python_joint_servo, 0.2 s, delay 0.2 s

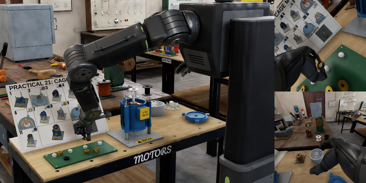R joints 51 72 -77 114 28 -26 109, 524 -226 1016, 23 66 -72, 94 -33 0, 66, tips 13 0 105, 19 79 106, 6 79 105, -8 34 55, -18 33 50. L joints 56 60 -107 89 4 -26 92, 483 331 806, 3 0 -100, -100 6 -3, 12, tips 14 -22 91, 15 -55 92, 5 -37 54, -8 -35 49, -18 -34 44. Torso joints 841. Base. Camera -808 933 1412, 80 -54 -27, -56 -83 -1
right.servo_j([0.896, 1.250, -1.342, 1.993, 0.488, -0.455, 1.895])
right.gripper.move(0.066)
right.move_thumb(0.013, 0.000, 0.105)
right.move_index(0.019, 0.079, 0.106)
right.move_middle(0.006, 0.079, 0.105)
right.move_ring(-0.008, 0.034, 0.055)
right.move_little(-0.018, 0.033, 0.050)
left.servo_j([0.983, 1.043, -1.873, 1.562, 0.076, -0.459, 1.604])
left.gripper.move(0.012)
left.move_thumb(0.014, -0.022, 0.091)
left.move_index(0.015, -0.055, 0.092)
left.move_middle(0.005, -0.037, 0.054)
left.move_ring(-0.008, -0.035, 0.049)
left.move_little(-0.018, -0.034, 0.044)
torso.move(0.841)
base.move(0.000, 0.000, 0.000)

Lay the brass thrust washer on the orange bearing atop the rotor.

right.servo_j([0.895, 1.249, -1.342, 1.992, 0.486, -0.455, 1.896])
right.gripper.move(0.067)
right.move_thumb(0.012, 0.000, 0.105)
right.move_middle(0.005, 0.079, 0.106)
right.move_little(-0.018, 0.033, 0.049)
left.servo_j([1.446, 1.162, -2.154, 1.859, 0.481, -0.430, 1.146])
left.gripper.move(0.000)
left.move_thumb(0.014, -0.025, 0.089)
left.move_index(0.015, -0.049, 0.090)
left.move_middle(0.005, -0.038, 0.054)
left.move_ring(-0.008, -0.034, 0.049)
